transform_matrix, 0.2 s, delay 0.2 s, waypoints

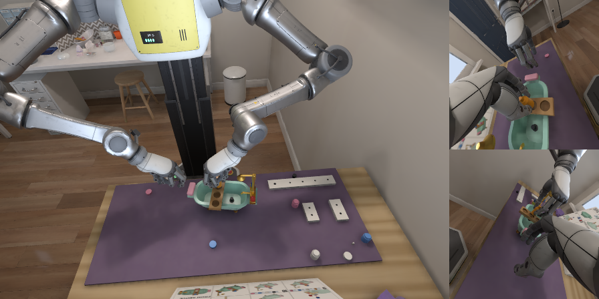R 445 -36 121, -1 0 -100, 20 98 0, 57, tips 13 14 134, 26 87 136, 7 87 135, -11 44 71. L 474 137 140, 0 -1 -100, -34 94 -1, 16, tips 16 -34 134, 26 -66 135, 7 -67 136, -11 -47 60. Base. Camera 947 163 780, -69 1 -72, 6 100 -5
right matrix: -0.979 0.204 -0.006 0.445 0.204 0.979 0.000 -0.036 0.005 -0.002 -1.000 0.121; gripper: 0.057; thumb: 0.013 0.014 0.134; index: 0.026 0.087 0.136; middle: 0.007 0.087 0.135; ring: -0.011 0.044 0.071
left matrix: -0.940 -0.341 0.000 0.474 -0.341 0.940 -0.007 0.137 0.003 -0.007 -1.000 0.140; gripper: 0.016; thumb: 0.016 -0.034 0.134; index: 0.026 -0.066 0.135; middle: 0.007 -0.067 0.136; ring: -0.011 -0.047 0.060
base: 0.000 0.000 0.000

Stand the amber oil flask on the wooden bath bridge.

right matrix: -0.979 0.202 -0.009 0.445 0.202 0.979 0.000 -0.035 0.009 -0.002 -1.000 0.121; gripper: 0.058; thumb: 0.012 0.014 0.134; ring: -0.011 0.044 0.070
left matrix: -0.938 -0.346 0.006 0.474 -0.346 0.938 -0.012 0.137 -0.001 -0.013 -1.000 0.138; gripper: 0.002; thumb: 0.016 -0.046 0.131; index: 0.025 -0.061 0.134; middle: 0.007 -0.061 0.133
